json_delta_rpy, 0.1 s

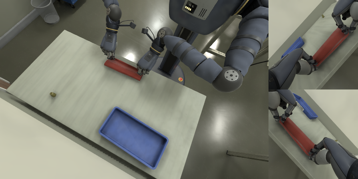R 435 -276 901, 13 1 -99, 93 34 13, 0, tips 16 40 125, 24 51 126, 6 51 126, -10 43 56, -22 42 51. L 422 -87 903, 13 1 -99, -98 17 -13, 0, tips 15 -39 126, 24 -50 126, 6 -51 126, -10 -43 56, -22 -42 51. Camera 756 48 1536, -33 -16 -93, -54 84 5

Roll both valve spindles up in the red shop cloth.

{"right": {"position": {"x": -0.8, "y": -0.4, "z": 2.0}, "grip": 0.01, "thumb": {"thumb_x": 0.0, "thumb_y": -10.0, "thumb_z": 2.0}, "index": {"index_x": 1.0, "index_y": 9.0, "index_z": 2.0}, "middle": {"middle_x": 0.0, "middle_y": 9.0, "middle_z": 2.0}, "ring": {"ring_x": 0.0, "ring_y": -1.0, "ring_z": 3.0}, "little": {"little_x": 0.6, "little_y": -1.8, "little_z": 1.7}}, "left": {"position": {"x": -0.9, "y": -0.3, "z": 2.0}, "thumb": {"thumb_x": 0.0, "thumb_y": 10.0, "thumb_z": 3.0}, "index": {"index_x": 2.0, "index_y": -10.0, "index_z": 2.0}, "middle": {"middle_x": 0.0, "middle_y": -9.0, "middle_z": 2.0}, "ring": {"ring_x": 0.1, "ring_y": 1.3, "ring_z": 2.2}, "little": {"little_x": -0.6, "little_y": -0.7, "little_z": 1.8}}}
